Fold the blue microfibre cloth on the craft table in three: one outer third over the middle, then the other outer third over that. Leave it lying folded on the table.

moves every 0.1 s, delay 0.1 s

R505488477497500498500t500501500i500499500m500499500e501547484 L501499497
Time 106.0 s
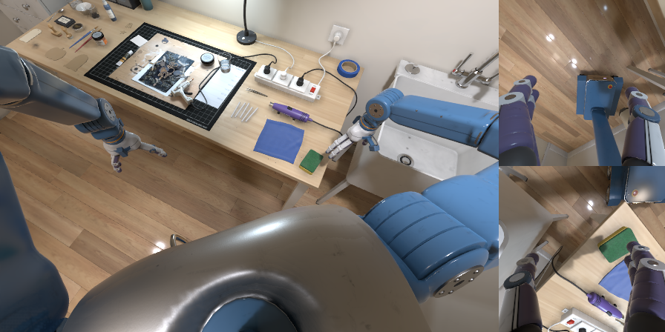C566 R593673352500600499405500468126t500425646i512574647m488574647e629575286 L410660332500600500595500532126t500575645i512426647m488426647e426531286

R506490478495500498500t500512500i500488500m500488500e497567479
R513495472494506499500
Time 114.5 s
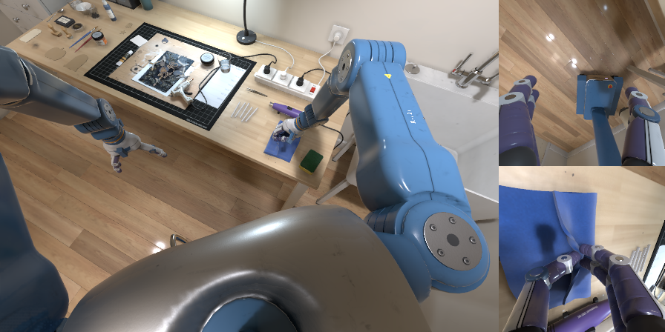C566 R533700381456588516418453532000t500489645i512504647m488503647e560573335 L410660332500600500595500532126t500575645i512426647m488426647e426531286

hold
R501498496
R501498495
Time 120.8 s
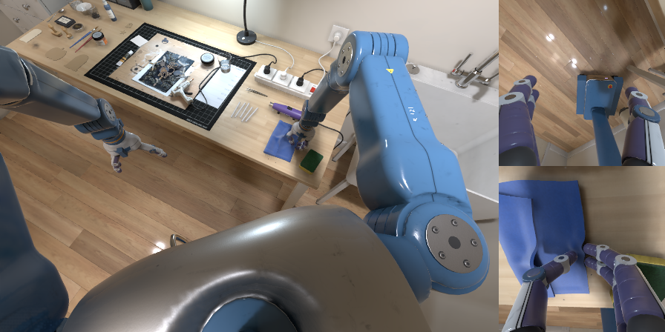C565 R553703374495600503589506456009t500484645i512509647m488511646e559570336 L410660332500600500595500532126t500575645i512426647m488426647e426532286

Ri500495500m500495500
Ri500495500m500495500
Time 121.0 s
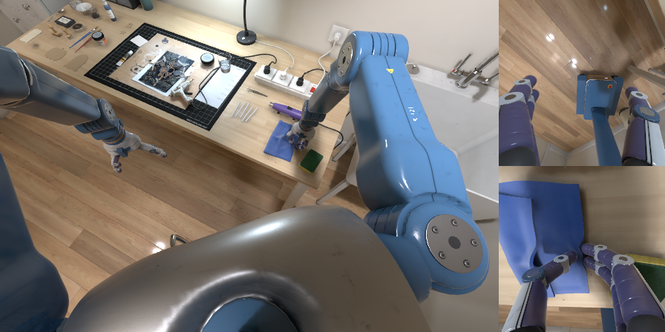C565 R553703374495600503589506456006t500484645i512507647m488508647e559570336 L410660332500600500595500532126t500575645i512426647m488426647e426531286

Ri500495500m500495500
Ri500495500m500495500
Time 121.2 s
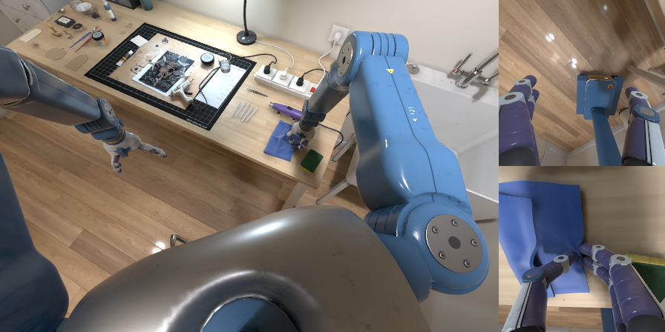C565 R553703374495600503589506456004t500484645i512504647m488506647e559570336 L410660332500600500595500532126t500575645i512426647m488426647e426531286

Rt500502499i500498499m500499499
Rt500507498i500496498m500496498
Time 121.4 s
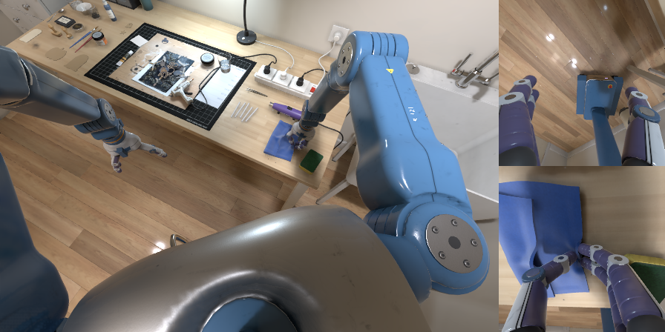C565 R553703374495600503589506456002t500484645i512502647m488504647e559570336 L410660332500600500595500532126t500575645i512426647m488426647e426531286

R502503497t500511496i500493496m500494496
Rt500512496i500492496m500493497
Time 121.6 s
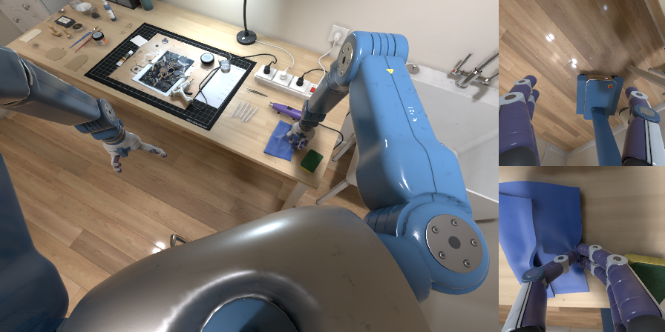C565 R553703374495600503589506456000t500486645i512501646m488503646e559570336 L410660332500600500595500532126t500575645i512426647m488426647e426531286

R503502497m500493497 L501499499
hold
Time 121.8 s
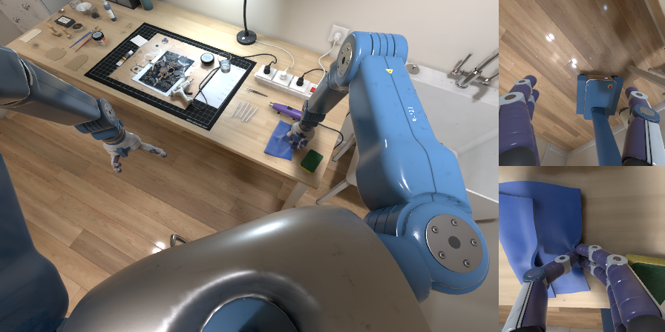C565 R553703374495600503590506456000t500487644i512500646m488502646e559570336 L410660332500600500595500532126t500575645i512426647m488426647e426531286

Ri500494497
hold
R501497498
R501489498498500497500
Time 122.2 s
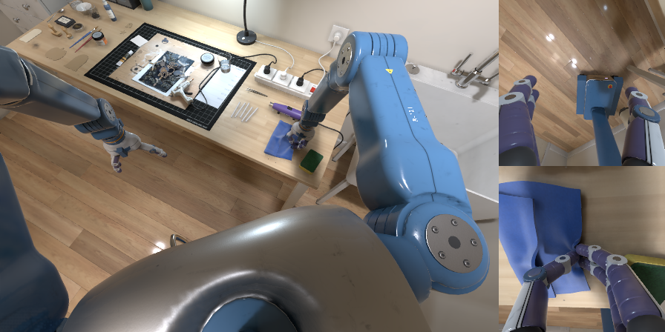C565 R553703374495600503590506456000t500487644i512500646m488502646e559570336 L410660332500600500595500532126t500575645i512426647m488426647e426531286

R501481498497500494500
R496477500496500492500
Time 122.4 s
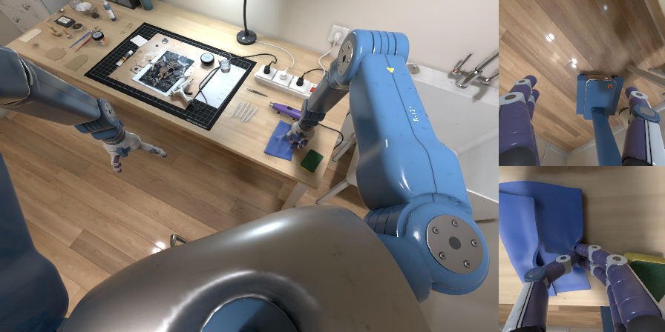C566 R553701374497600501590503456000t500488644i512500646m488502646e558566335 L410660332500600500595500532126t500575645i512426647m488426647e425531286

R491477503496500492500
R486479506497500492500
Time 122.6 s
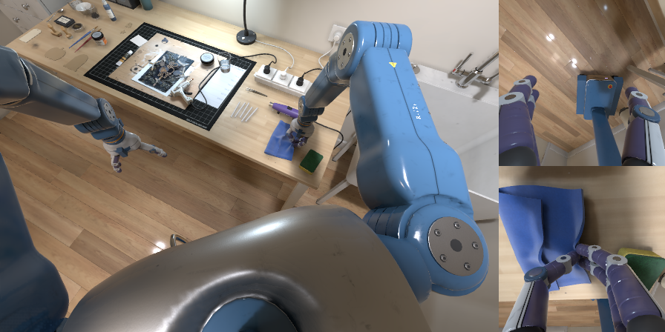C566 R551696374502600498590497456000t500488644i512500646m488502646e554563335 L410660332500600500595500532126t500575645i512426647m488426647e425531286

R483483507497501493500
R480488509497501493500
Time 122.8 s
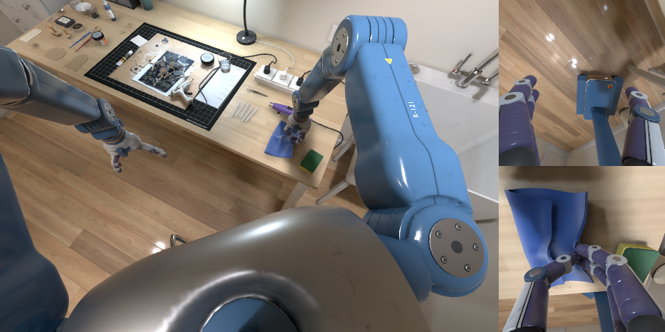C565 R549693376506600497590493456000t500488644i512500646m488502646e552562335 L410660332500600500595500532126t500575645i512426647m488426647e426531286

R480492509497500493500
R480497508497500493500
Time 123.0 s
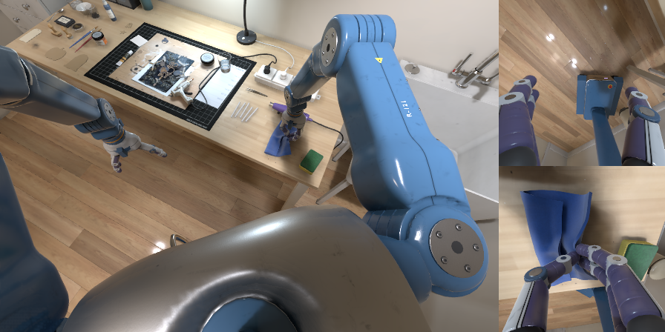C566 R545691378511599494589488456000t500488644i512500646m488502646e547562335 L410660332500600500595500532126t500575645i512426647m488426647e426531286

R481501507497500493500
R484507503496500493500
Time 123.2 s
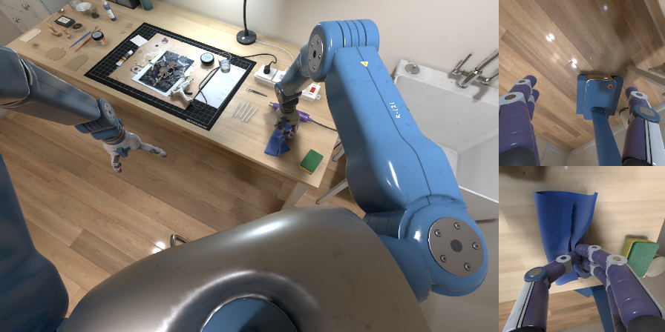C566 R539690380517598491588481456000t500489644i512500646m488502646e540567334 L410660332500600500595500532126t500575645i512426647m488426647e426531286

R488512498495500493500
R493517493495500493500
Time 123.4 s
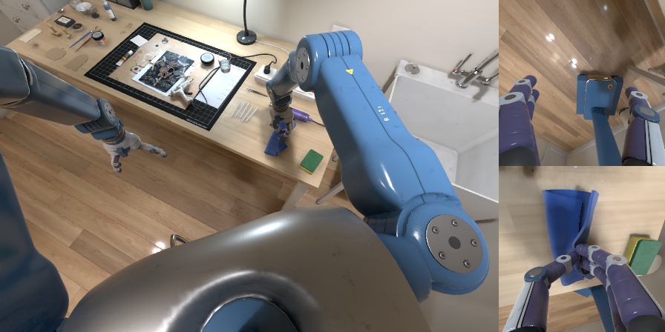C566 R537692382521597489587476457000t500489644i512500646m488502646e537570334 L410660332500600500595500532126t500575645i512426647m488426647e426531286

R498518488495500494500
R502513485496500495500i500493497
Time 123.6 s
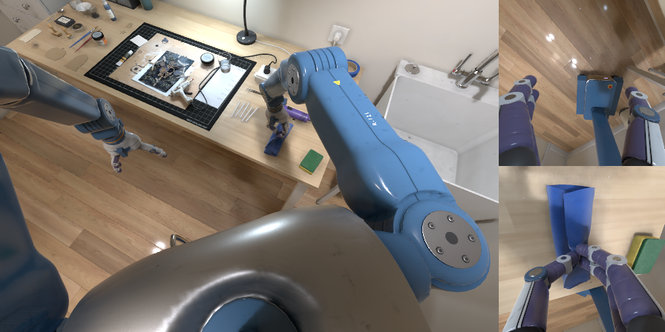C566 R534696382527595486586470458000t500489644i512500646m488502646e534582332 L410660332500600500595500532126t500575645i512426647m488426647e426531286

R504505484
hold
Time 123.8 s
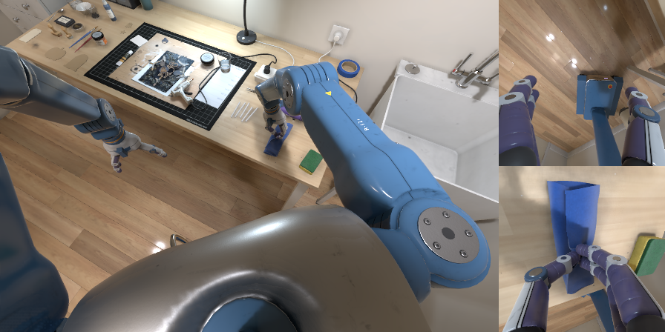C566 R533698383529595485585467458000t500489644i512500646m488502646e533584331 L410660332500600500595500532126t500575645i512426647m488426647e426531286

R507502482m500493497
hold
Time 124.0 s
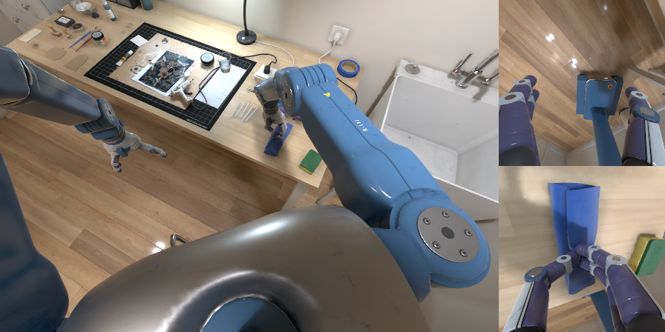C566 R533697383529595486585468458000t500489644i512499646m488502646e533584332 L410660332500600500595500532126t500575645i512426647m488426647e426531286

hold
hold
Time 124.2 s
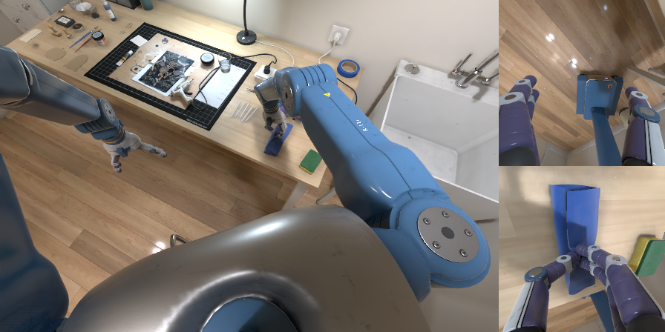C566 R533698384529595486585468458000t500489644i512499646m488502646e533584332 L410660332500600500595500532126t500575645i512426647m488426647e426531286

hold
R507503479
R507503478
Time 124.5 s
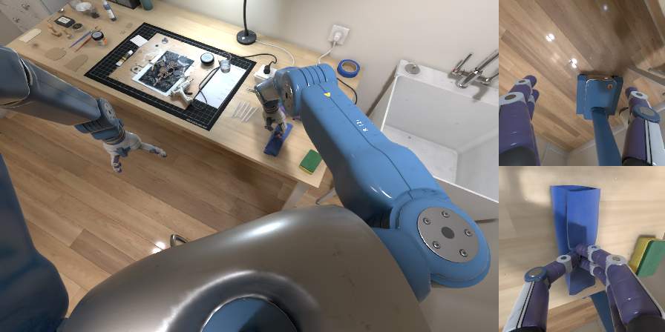C566 R533697384529595486585468458000t500489644i512499646m488502646e533584331 L410660332500600500595500532126t500575645i512426647m488426647e426531286

hold
R507503479496500499500
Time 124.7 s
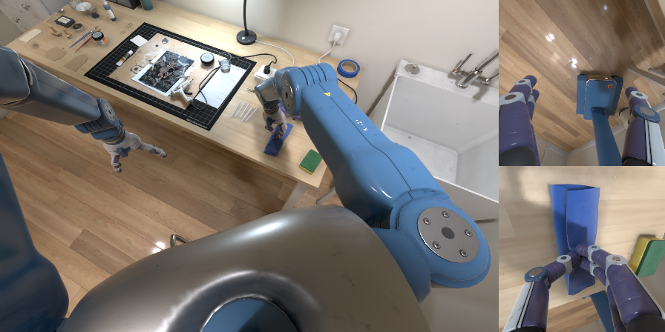C566 R533698383529595486585468458000t500489644i512499646m488502646e533584332 L410660332500600500595500532126t500575645i512426647m488426647e426531286

hold
hold
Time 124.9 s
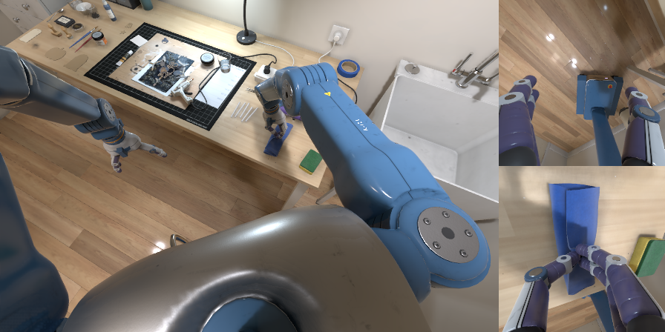C566 R533698383529595485585468458000t500489644i512499646m488502646e533584332 L410660332500600500595500532126t500575645i512426647m488426647e426531286

hold
R505503481497500499500i500494497
R504503482497500500500t500502499i500502499m500501499
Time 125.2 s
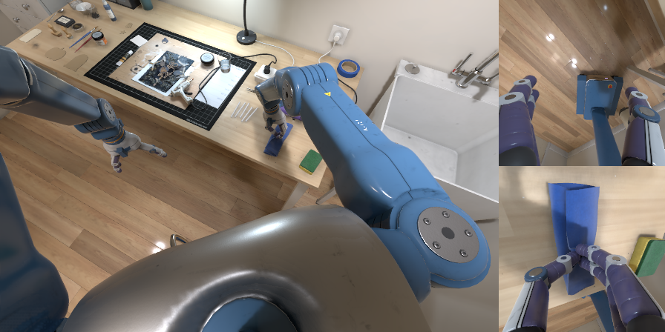C566 R533698383528595485585468458000t500489644i512499646m488502646e533584332 L410660332500600500595500532126t500575645i512426647m488426647e426531286

Rt500493501i500515501m500513501
R505503481t500488501i500521501m500520501
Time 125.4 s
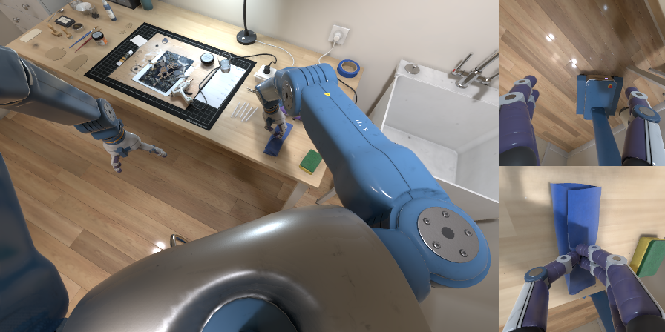C566 R533698384528595486585469458000t500488644i512502646m488504646e533584332 L410660332500600500595500532126t500575645i512426647m488426647e426531286

R505502480t500487501i500521501m500520501
R503502481497500499500m500512500
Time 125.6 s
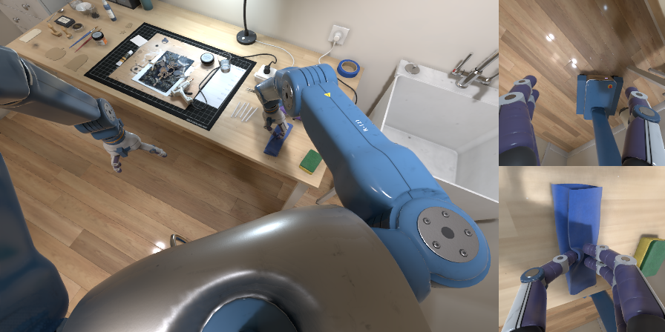C566 R533698384527595486585469458021t500479645i512517647m488518647e533584331 L410660332500600500595500532126t500575645i512426647m488426647e426531286

R500501484499500502500t500497500
R497501486501500506500i500502500
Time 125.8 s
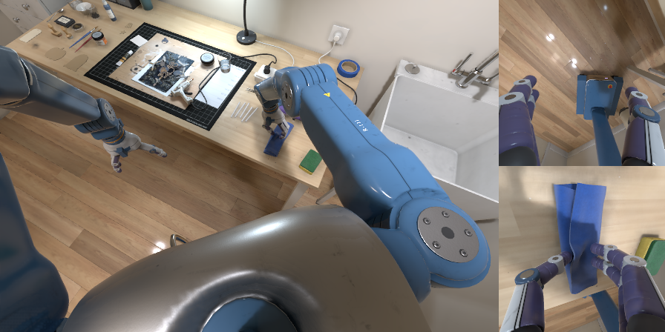C566 R531698384526596487586471458030t500476645i512522647m488522647e533584332 L410660332500600500595500532126t500575645i512426647m488426647e426531286

R495500491504500511500
R494502494506500515500
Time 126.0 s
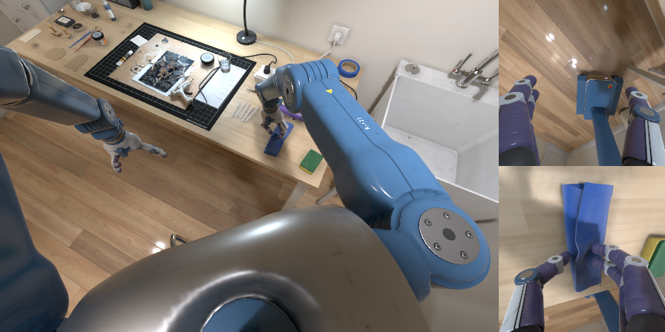C566 R529697385518598491588479457030t500476645i512523647m488523646e534580332 L410660332500600500595500532126t500575645i512426647m488426647e426531286

R496506496507500516500
R499509497507500513500
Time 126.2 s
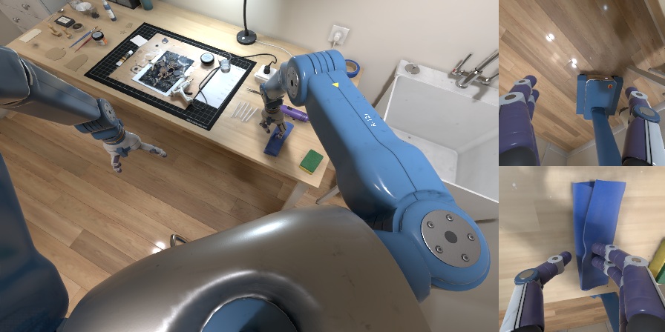C566 R527698386510599495589489456030t500476645i512523647m488523646e535577333 L410660332500600500595500532126t500575645i512426647m488426647e426531286

R500509497504500508500
R501507496
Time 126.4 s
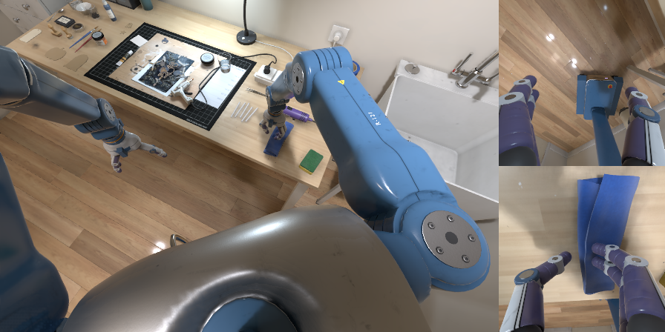C566 R527700386501600499590498456030t500476645i512523647m488523646e537576334 L410660332500600500595500532126t500575645i512426647m488426647e425531286

hold
R502498495
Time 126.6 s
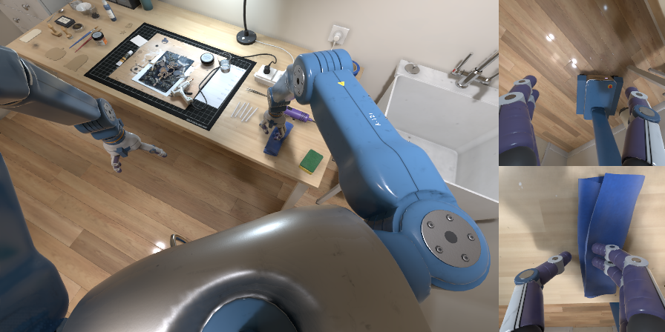C565 R527701387500600500590500456030t500476645i512523646m488523646e538578334 L410660332500600500595500532126t500575645i512426647m488426647e426531286

R502488496500500500500
R502476497
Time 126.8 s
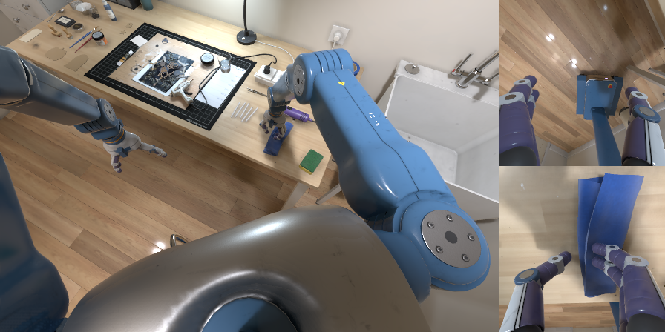C565 R527701387500600500590500456030t500476645i512523646m488523646e538577334 L410660332500600500595500532126t500575645i512426647m488426647e426531286

R501462497
R501452496
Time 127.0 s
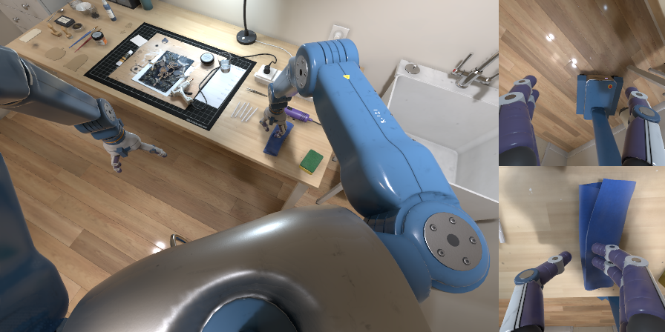C566 R526693387499600500590501456030t500476645i512523646m488523646e539568334 L410660332500600500595500532126t500575645i512426647m488426647e425531286

R502449495
R502451497
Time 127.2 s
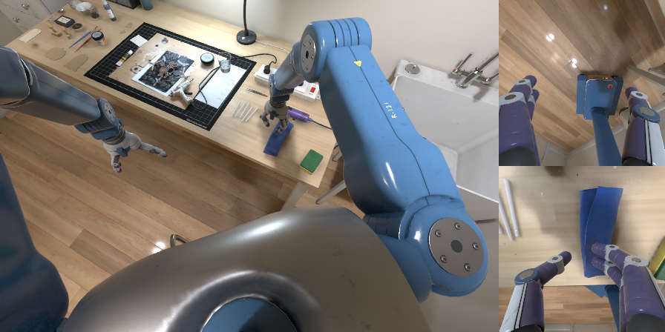C566 R527682386499600501590501456030t500476645i512523646m488523646e540558333 L410660332500600500595500532126t500575645i512426647m488426647e426531286

R502461499
R502470499
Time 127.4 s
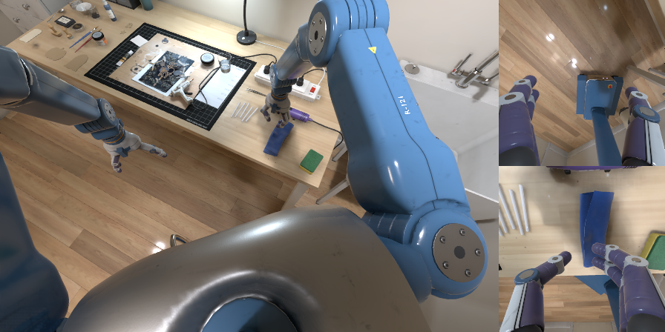C565 R527675387499600501590501456030t500476645i512523646m488523646e541554333 L410660332500600500595500532126t500575645i512426647m488426647e426532286

R502485498
R501494498
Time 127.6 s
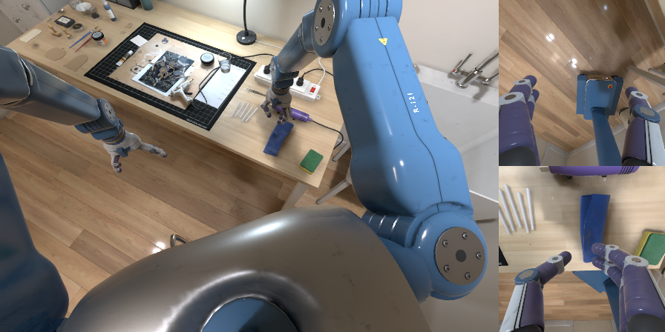C566 R527670386499600500590501456030t500476645i512523646m488523646e541548331 L410660332500600500595500532126t500575645i512426647m488426647e426531286

R501499498
hold
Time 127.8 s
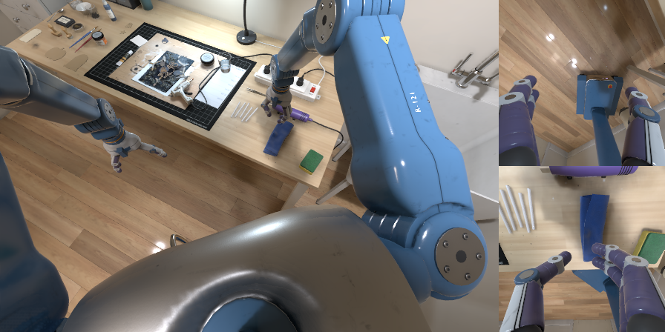C566 R527670386500600500590500456030t500476645i512523646m488523646e541548331 L410660332500600500595500532126t500575645i512426647m488426647e426531286

hold
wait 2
R501499499
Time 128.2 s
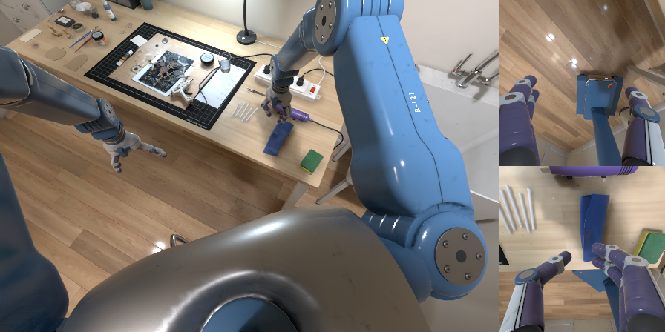C566 R527670386500600500590500456030t500476645i512523646m488523646e541548331 L410660332500600500595500532126t500575645i512426647m488426647e426531286

hold
hold
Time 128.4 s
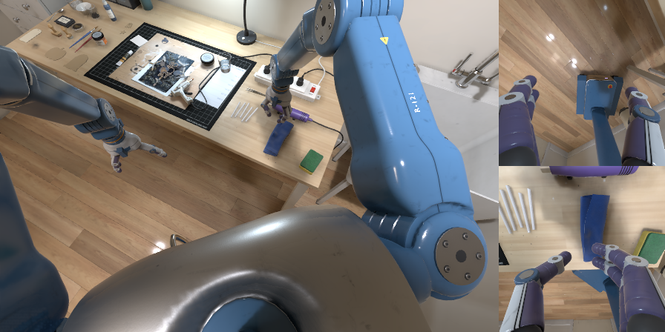C566 R526670387500600500590500456030t500476645i512523646m488523646e541548331 L410660332500600500595500532126t500575645i512426647m488426647e426531286

hold
R502498498
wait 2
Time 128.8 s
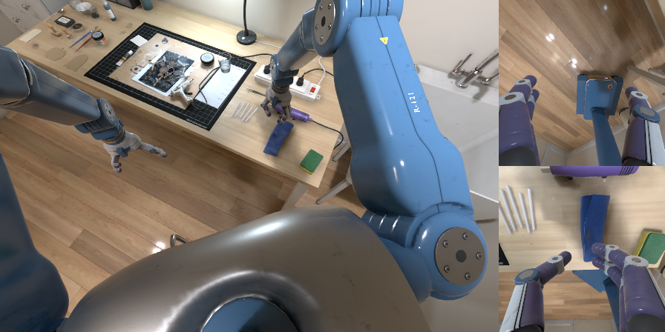C566 R526670387500600500590500456030t500476645i512523646m488523646e541548331 L410660332500600500595500532126t500575645i512426647m488426647e426531286

hold
hold
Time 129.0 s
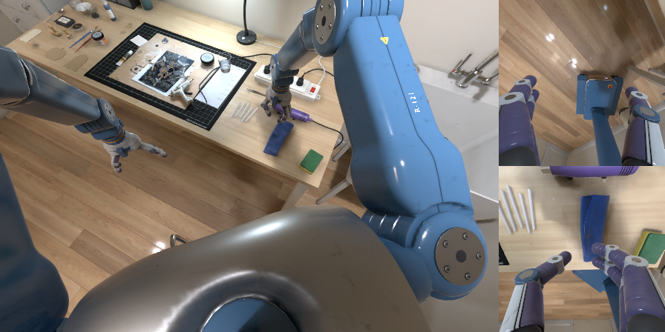C566 R526670387500600500590500456030t500476645i512523646m488523646e541548331 L410660332500600500595500532126t500575645i512426647m488426647e426531286

hold
hold
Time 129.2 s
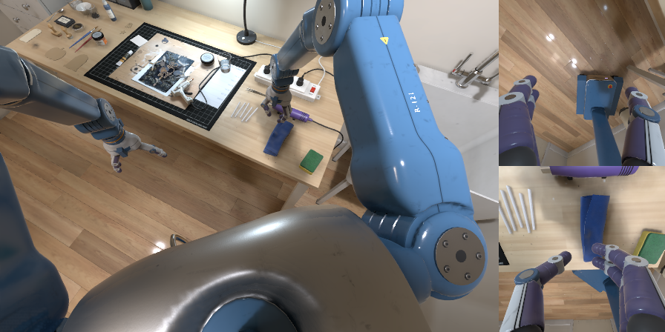C566 R527670387500600500590500456030t500476645i512523646m488523646e541548331 L410660332500600500595500532126t500575645i512426647m488426647e426531286

hold
hold
